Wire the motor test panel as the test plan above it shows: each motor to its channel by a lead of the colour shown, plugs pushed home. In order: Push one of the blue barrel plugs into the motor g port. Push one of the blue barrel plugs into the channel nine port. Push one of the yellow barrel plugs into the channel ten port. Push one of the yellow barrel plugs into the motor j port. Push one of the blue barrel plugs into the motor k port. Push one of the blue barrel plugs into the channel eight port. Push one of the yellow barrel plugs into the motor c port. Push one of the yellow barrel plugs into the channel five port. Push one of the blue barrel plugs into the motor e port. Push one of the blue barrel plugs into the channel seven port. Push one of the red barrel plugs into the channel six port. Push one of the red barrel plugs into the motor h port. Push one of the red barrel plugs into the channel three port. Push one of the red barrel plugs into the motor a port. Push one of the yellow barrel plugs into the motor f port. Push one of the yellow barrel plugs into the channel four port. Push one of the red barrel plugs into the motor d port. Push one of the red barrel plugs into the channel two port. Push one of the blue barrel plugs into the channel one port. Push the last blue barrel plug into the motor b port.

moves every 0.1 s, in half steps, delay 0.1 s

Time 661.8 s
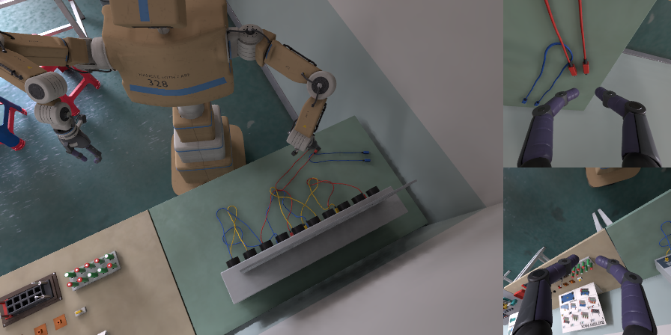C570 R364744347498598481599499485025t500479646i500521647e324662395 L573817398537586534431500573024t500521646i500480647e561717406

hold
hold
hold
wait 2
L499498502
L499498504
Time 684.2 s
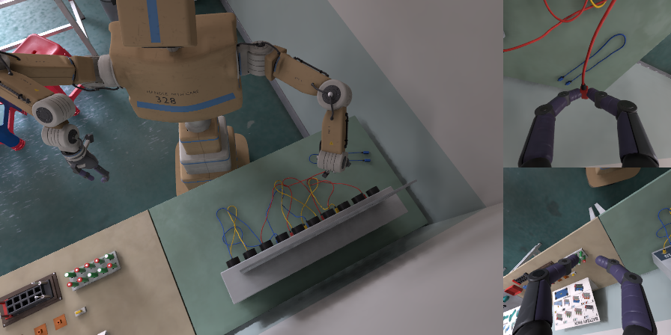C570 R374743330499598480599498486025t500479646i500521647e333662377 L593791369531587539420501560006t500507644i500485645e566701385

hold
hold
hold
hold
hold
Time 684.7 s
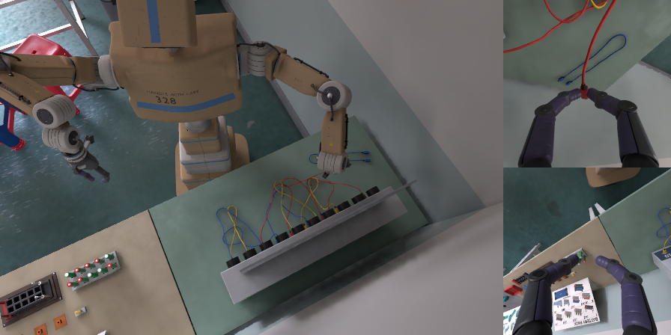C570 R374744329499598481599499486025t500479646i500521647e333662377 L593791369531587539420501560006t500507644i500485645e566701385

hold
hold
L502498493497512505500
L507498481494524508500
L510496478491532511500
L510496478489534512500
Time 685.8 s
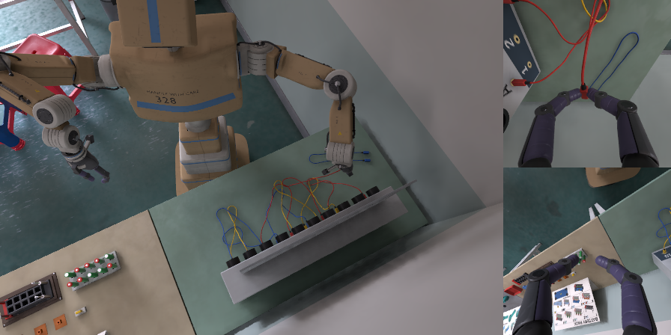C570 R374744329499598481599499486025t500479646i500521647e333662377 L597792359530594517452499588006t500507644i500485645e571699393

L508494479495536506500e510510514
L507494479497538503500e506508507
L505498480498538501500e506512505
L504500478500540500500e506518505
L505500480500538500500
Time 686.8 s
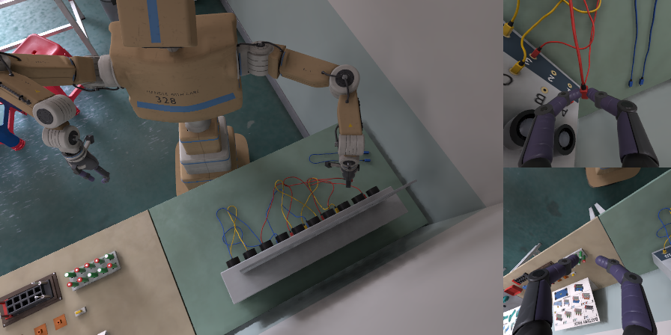C570 R374744329499598481599499486025t500479646i500521647e333662377 L602793347529595492525500597006t500507644i500485645e577705401

L494498493500538500500e509514516
L494500495498538499500
L493500496497538497500
L491498498497538497500
L491498498495540497500
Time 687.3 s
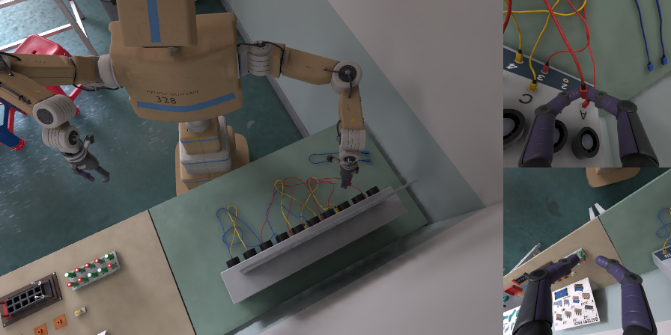C570 R374744329499598481599499486025t500479646i500521647e333662377 L601793344526595483554500584006t500507644i500485645e579707406

L492500500495538497500
L490502503494538495500
L490504501492538494500
L491512496490538495500
L497532488490532495500
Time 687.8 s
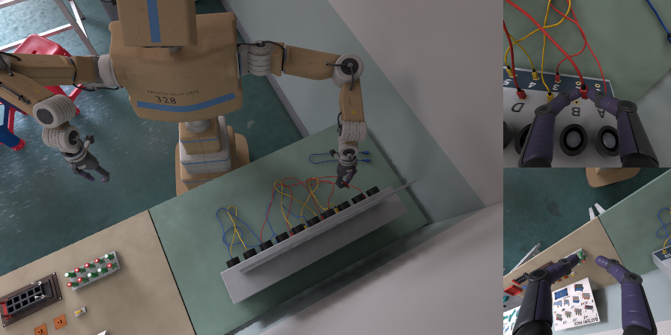C570 R374744329499598481599499486025t500479646i500521647e333662377 L599795343521593470580501560006t500507644i500484645e581710415

L503550482490526493500
Re505500496 L508560477490516495500e496528480
L509566474491506496500
L507568475491502496500
L505564476491500496500
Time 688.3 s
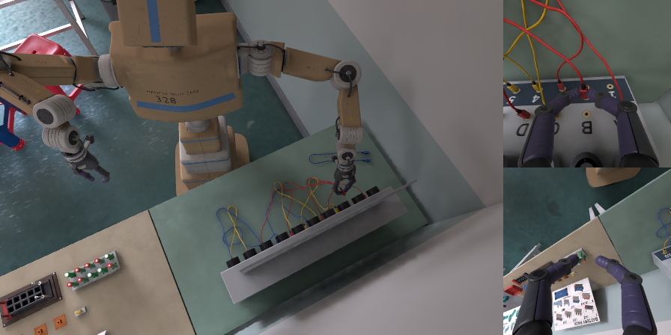C570 R374744329499598481599499486025t500479646i500521647e333662377 L600809337519589460590500543006t500507644i500484645e581716413

L507558479491500496500
L506544484
L502526493
L500506500498498499500
hold
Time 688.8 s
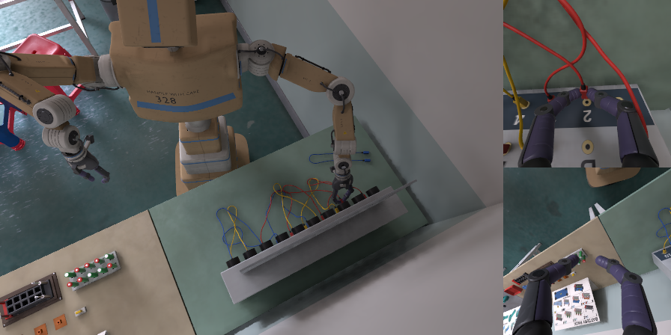C570 R374744329499598481599499486025t500479646i500521647e333662377 L602822332521587455591500542006t500507644i500484645e578723405

hold
hold
L496498501
hold
hold
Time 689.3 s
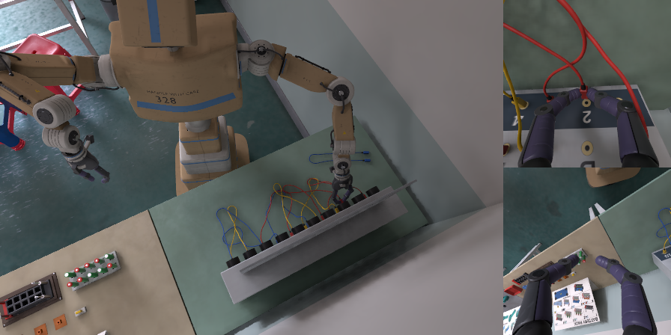C570 R374744329499598481599499486025t500479646i500521647e333662377 L602823332521586454590500543006t500507644i500484645e578723405

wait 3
L505496488502504501500
L510496476
L509496474502504501500
L508496479
L508496483
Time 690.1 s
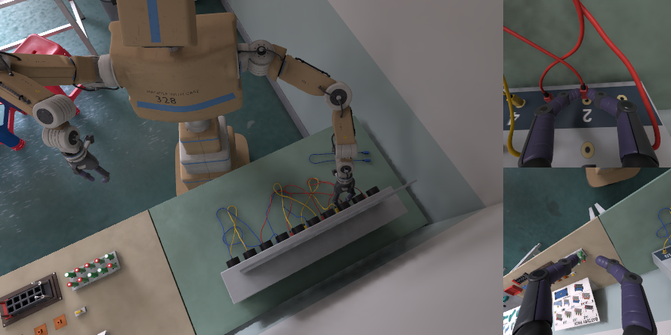C570 R374744329499598481599499486025t500479646i500521647e333662377 L604823328519587455591501541006t500507644i500484645e576725400

L507498488
L506498484
L507496481
hold
hold
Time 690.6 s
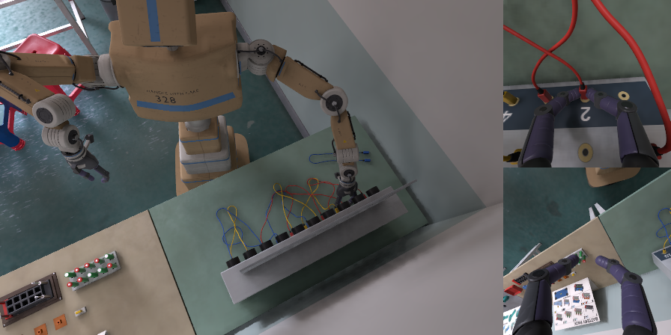C570 R374744329499598480599498486025t500479646i500521647e333662377 L606823325519588456592500540006t500506643i500484645e573727396

L499496496
L498496501
L498496501
L498496501
hold
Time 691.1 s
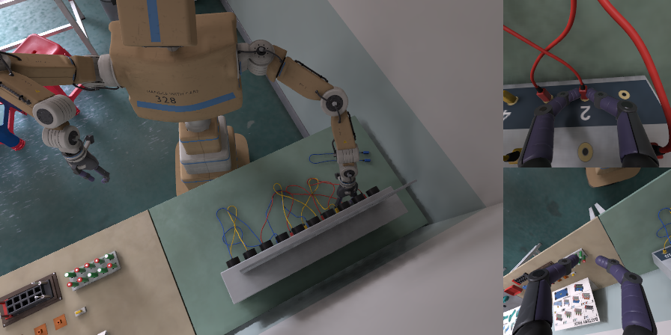C570 R374744329499598481599499486025t500479646i500521647e333662377 L606823325519588456592500540006t500506643i500484645e573727396

hold
Lt500492496i500514495
Lt500499500i500501500
Lt500502500i500498500
Lt500504500i500496500
Lt500504500
hold
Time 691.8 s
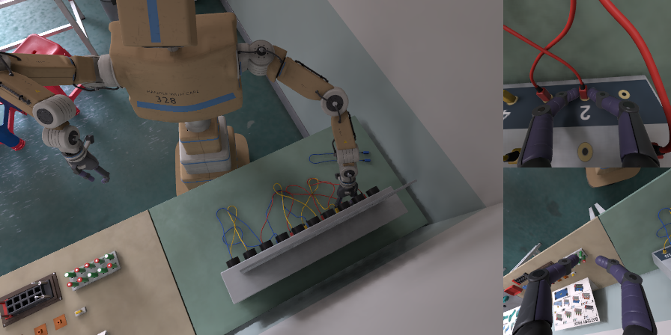C570 R374744329499598481599499486025t500479646i500521647e333662377 L606823325519587455592500540012t500509643i500481646e573727396

Lt500506501i500501500
Lt500508502
Lt500508502i500501501
Li500500501
L495486510t500503501i500499501
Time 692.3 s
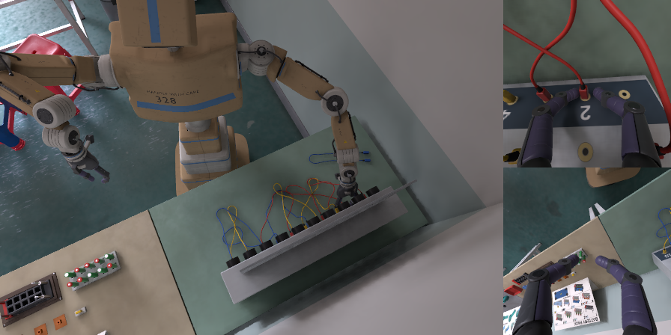C570 R374744329499598481599499486025t500479646i500521647e333662377 L606823325519587455592500540022t500518645i500480646e573726397

L488468522
L481446537
L476428546t500501500
L474416555500498500500
L478408561500496500500
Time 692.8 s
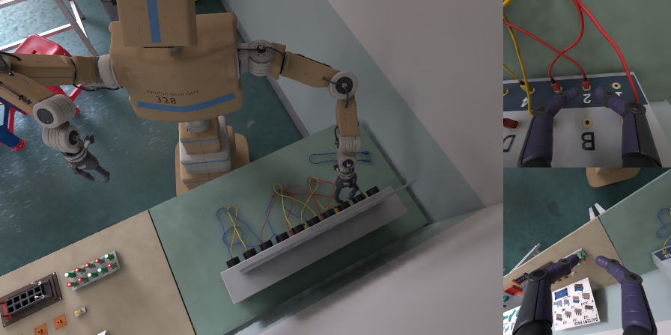C570 R374744329499598481599499486025t500479646i500521647e333662377 L602811333520587455591500541024t500521646i500480647e579719407

L494420564500488500500
L514442571502476501500
L529464571502466501500
L539484562500462500500
L543496556500462500500
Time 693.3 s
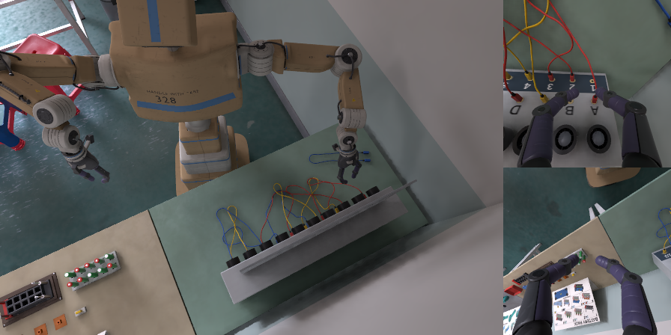C570 R374744329499598481599499486025t500479646i500521647e333662377 L605796350528587459582500557025t500521646i500480647e583715428

L546500559502460499500
L544502560502462499500
L544506560500462500500
L545510562499462498500
L546512564499462498500
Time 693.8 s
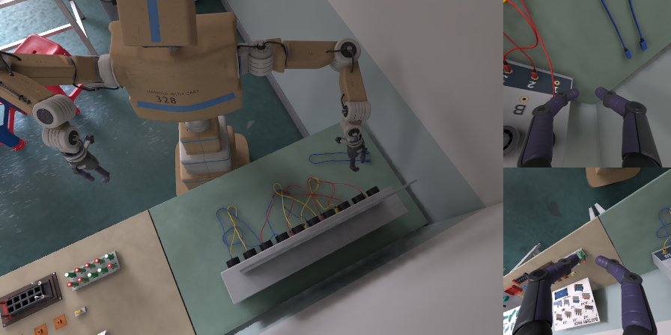C570 R374744329499598481599499486025t500479646i500521647e333662377 L617798366540587472557501582025t500521646i500480647e583715435

L543516563499462498500
L541522563500460500500
L541528561502460499500
L541538557502462499500
L543548554499464498500
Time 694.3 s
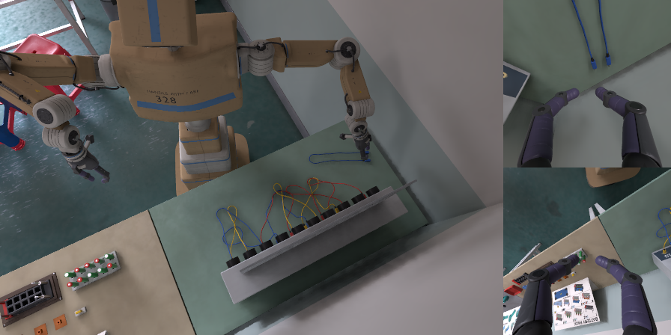C570 R374744329499598481599499486025t500479646i500521647e333662377 L629805383548587488524500597025t500521646i500480647e582716437

L541558557499464498500
L532558547499472498500
L517554530500484500500
L504536513500494500500
L497514505
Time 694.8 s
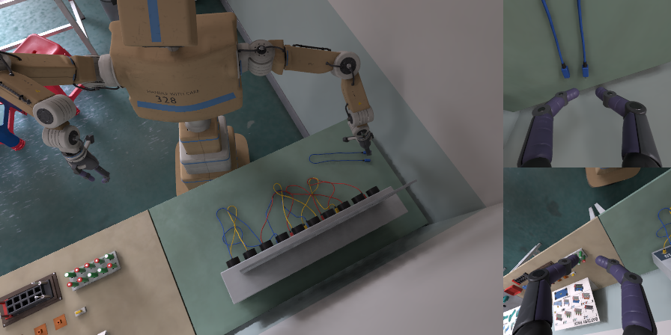C570 R374744329499598481599499486025t500479646i500521647e333662377 L638820394549587500500500600025t500521646i500480647e583719428

hold
hold
hold
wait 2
L498496499
hold
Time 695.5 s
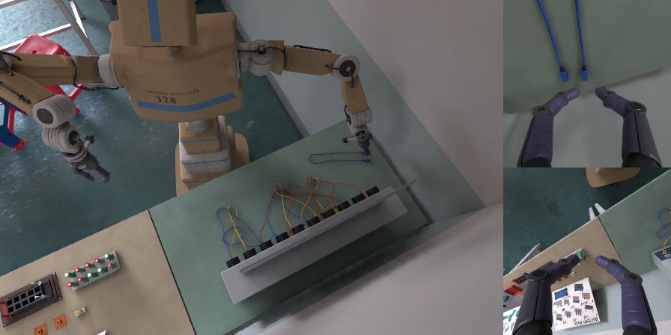C570 R374744329499598481599499486025t500479646i500521647e333662377 L638821394550587500500500600025t500521646i500480647e583719426

hold
hold
L498510501
L499522498
L499530498
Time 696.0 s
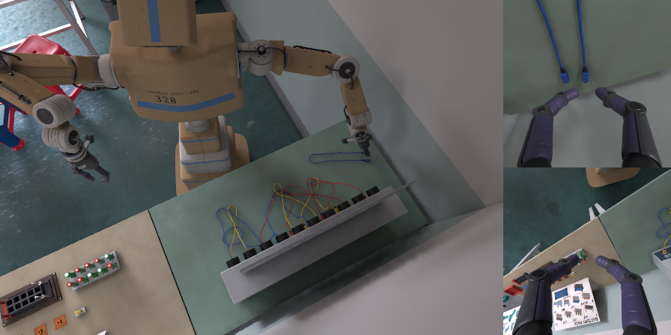C570 R374744329499598481599499486025t500479646i500521647e333662377 L637823393550587500500500600025t500521646i500480647e582720425

L499534498e493526475
L500530500
L499524502
L499510502
hold
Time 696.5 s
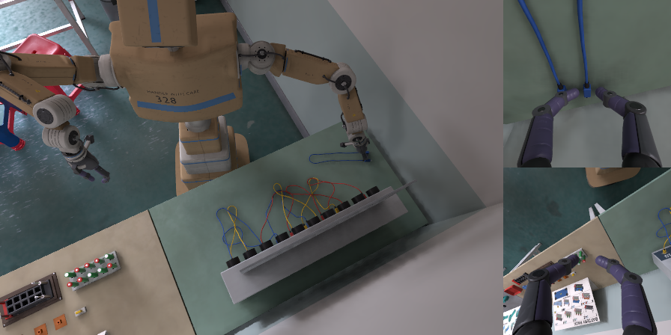C570 R374744329499598481599499486025t500479646i500521647e333662377 L638831393550587500500500600025t500521646i500480646e581726419

L499500502
hold
Lt500495500i500505500
hold
hold
Lt500495500i500505500
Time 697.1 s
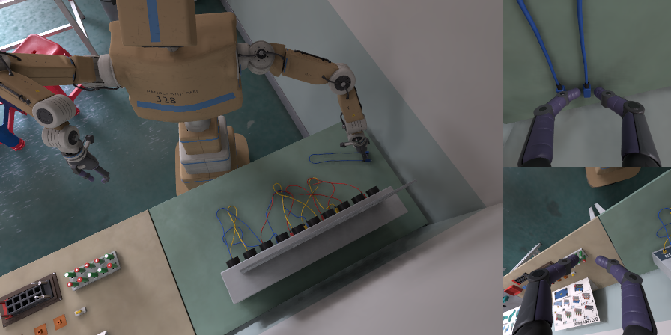C570 R374744329499598481599499486025t500479646i500521647e333662377 L638831393550587500500500600019t500518646i500483647e581726419

Lt500495500i500505500
L498498501t500495500i500505500
Lt500494500i500505500
Lt500494500i500505500
Lt500494498i500508497
L498498499t500484492i500523488
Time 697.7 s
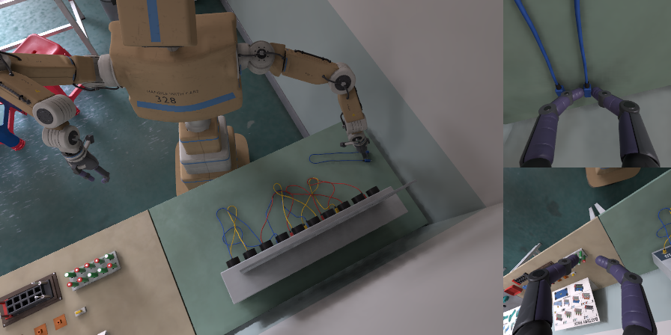C570 R374744329499598481599499486025t500479646i500521647e333662377 L638831393550587501500500600009t500513647i500488648e581726419

L500494500t500475485i500536476
L498480501t500473483i500538473
L497464503t500475486i500536477
L495448504t500481491i500529484
L496440501t500488495i500521490
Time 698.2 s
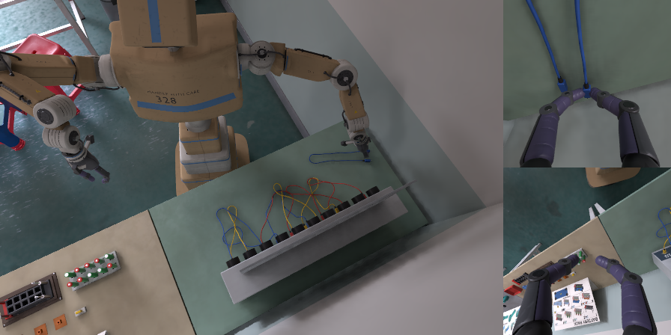C570 R374744329499598481599499486025t500479646i500521647e333662377 L638827393550587500500500600005t500511645i500489646e582723422

L496448501t500487494i500522489
L498460501t500483492i500526486
L498478501t500480490i500529483
Lt500486493i500522489
Lt500487494i500520490
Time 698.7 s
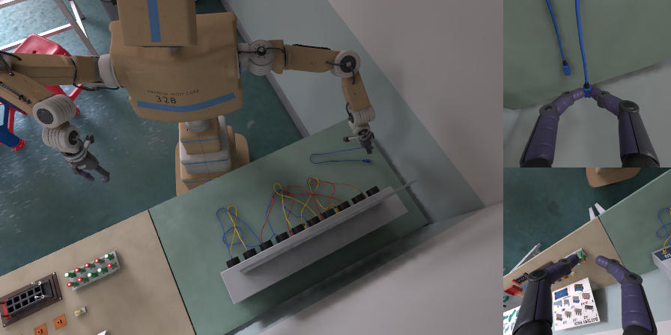C570 R374744329499598481599499486025t500479646i500521647e333662377 L638817393550587500500500600006t500512646i500489646e583718429

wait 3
Lt500481491i500518488
Lt500480490i500519488
hold
Li500522488
Lt500484492
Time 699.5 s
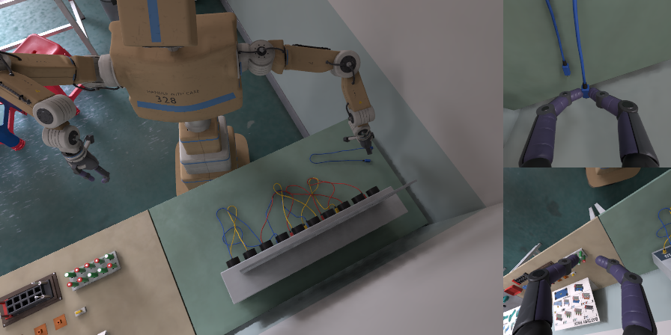C570 R374744329499598481599499486025t500479646i500521647e333662377 L638817393550587500500500600006t500509645i500487646e583719429

hold
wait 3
L497474503
L496448501499502498500
L496432493499510498500
L495432483500518500500
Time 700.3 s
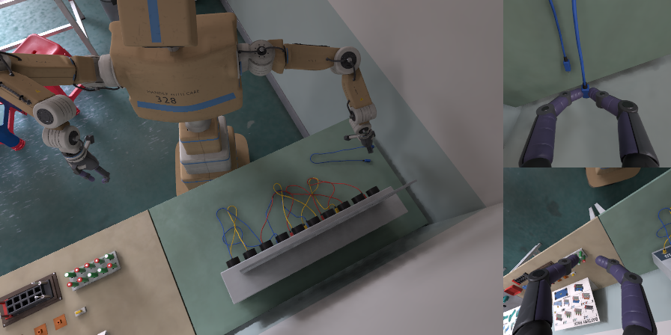C570 R374744329499598481599499486025t500479646i500521647e333662377 L637812393550587499501500600006t500509645i500487645e583717433

L489446476502526499500
L483466470502532499500
L482478466500538500500
L483484463498538501500
L484486467500536500500
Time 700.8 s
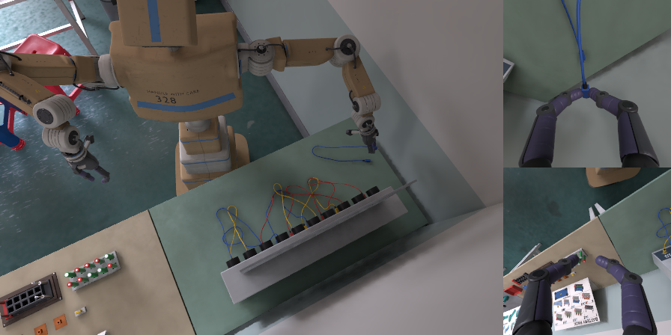C570 R374744329499598481599499486025t500479646i500521647e333662377 L635801385548587487526500597006t500509645i500487645e582715440

L487486468500538500500
L487486468500538500500
L485486469498536501500
L486486467498538501500
L489486468500536500500
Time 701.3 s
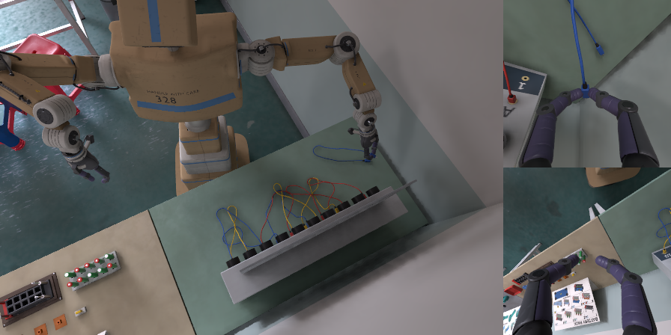C570 R374744329499598481599499486025t500479646i500521647e333662377 L631798376541587472557500582006t500509645i500487645e582714441

L489488468500536500500
L488492466500538500500
L488500464500538500500
L488510460498536501500
L495534460498530501500
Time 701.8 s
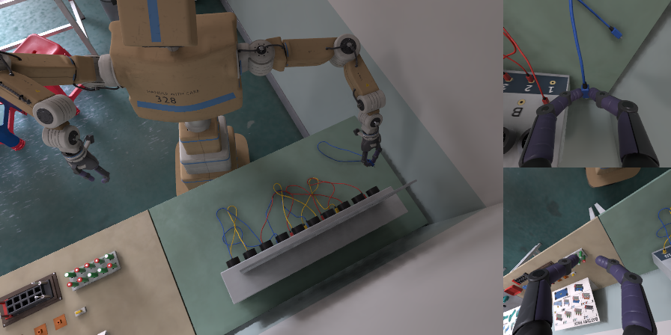C570 R374744329499598481599499486025t500479646i500521647e333662377 L629797366529587460582499558006t500509645i500487645e582714438

L500554465500522500500
L504568470
L505572476
L501572475
L492562473e486540437
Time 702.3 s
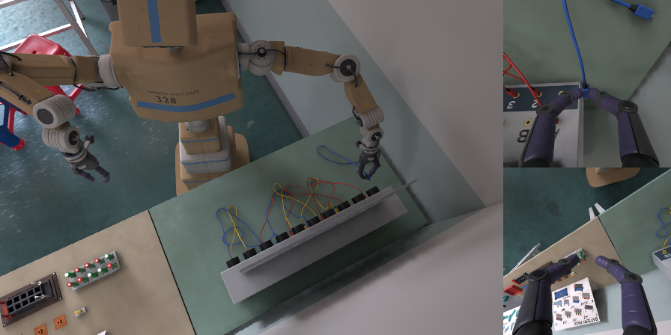C570 R374744329499598481599499486025t500479646i500521647e333662377 L629812356521587456590500543006t500509645i500487645e582720423

L472538468e488520458
L454512463
L446502464499500498500
L446502464
L460506462
